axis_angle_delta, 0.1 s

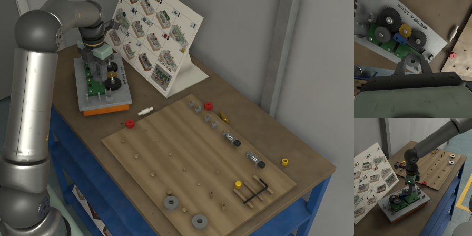R 445 369 116, 0 0 -100, 27 -96 0, 36. Base. Camera -39 -680 1040, 43 56 -71, 80 -61 0

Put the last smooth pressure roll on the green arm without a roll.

position: 0.5 0.9 -0.9; rotation: 0.35 -0.38 0.86 0.4; gripper: 2.6
base: 0.0 0.0 0.0
